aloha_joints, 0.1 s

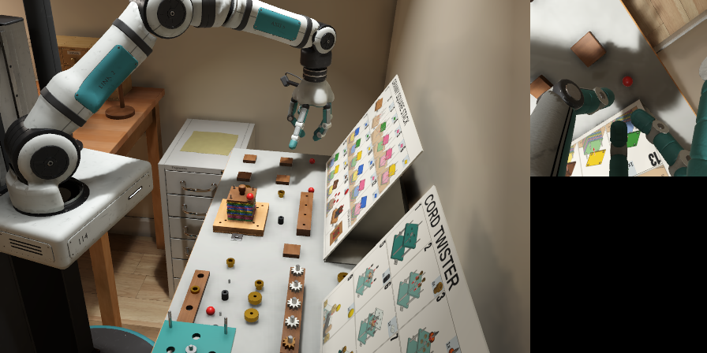R joints -53 41 69 0 70 42, 456 523 94, 0 0 -100, 98 19 0, 25, tips 0 -20 146, 112 -36 130, 12 17 147, -12 16 147, -111 -35 131. Torso joints 540. Base. Camera 748 -686 658, -28 82 -49, 94 34 3
[-0.922, 0.714, 1.205, -0.001, 1.223, 0.731, 0.16, 0.000, -0.020, 0.146, 0.112, -0.036, 0.130, 0.012, 0.017, 0.147, -0.012, 0.016, 0.147, -0.111, -0.035, 0.131, 0.540, 0.000, 0.000, 0.000]

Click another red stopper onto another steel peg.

[-0.921, 0.766, 1.192, 0.001, 1.177, 0.728, 0.16, 0.000, -0.020, 0.146, 0.114, -0.037, 0.128, 0.012, 0.017, 0.147, -0.012, 0.016, 0.147, -0.114, -0.037, 0.128, 0.540, 0.000, 0.000, 0.000]
